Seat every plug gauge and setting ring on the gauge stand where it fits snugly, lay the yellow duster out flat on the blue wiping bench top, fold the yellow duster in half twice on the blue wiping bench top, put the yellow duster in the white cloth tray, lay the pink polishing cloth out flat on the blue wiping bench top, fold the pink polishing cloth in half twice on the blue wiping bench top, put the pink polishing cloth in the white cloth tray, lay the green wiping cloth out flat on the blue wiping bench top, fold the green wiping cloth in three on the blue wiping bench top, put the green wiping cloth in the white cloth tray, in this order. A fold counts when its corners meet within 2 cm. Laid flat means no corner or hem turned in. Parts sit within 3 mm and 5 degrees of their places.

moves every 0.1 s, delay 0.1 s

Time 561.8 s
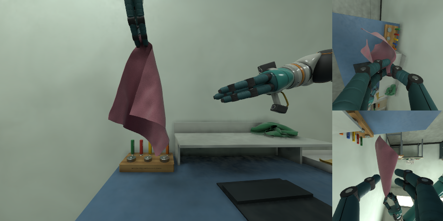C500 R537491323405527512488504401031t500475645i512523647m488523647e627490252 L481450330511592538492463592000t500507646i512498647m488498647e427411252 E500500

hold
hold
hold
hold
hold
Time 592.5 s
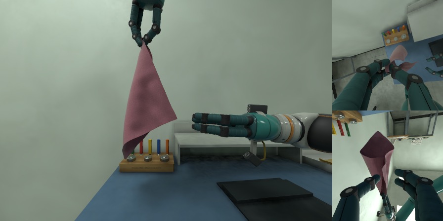C500 R517506317402493516484500401031t500475645i512523647m488523647e620518248 L481449333478593530592530474000t500505645i512497647m488500647e445419264 E500500

R485493514499492498500
R483495509500494498500
R482497505
R480499502
R480499501500500500500
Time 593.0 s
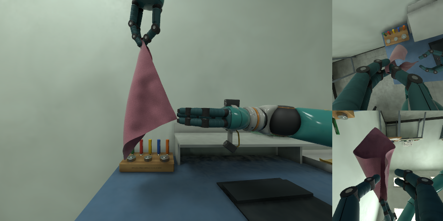C500 R509504321400495507493500400031t500475645i512523647m488523647e613516258 L481449333478593530592531474000t500505645i512497647m488500647e445418263 E500500

R483499500
R488500500
hold
hold
hold
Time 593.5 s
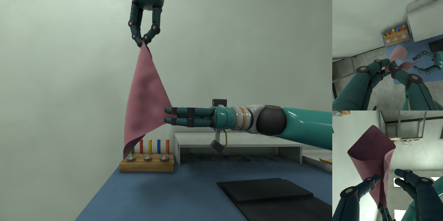C500 R503504321400495507493500400031t500475645i512523647m488523647e610516261 L481449332478593530592530474000t500505645i512497647m488500647e445418264 E500500

hold
hold
hold
hold
hold
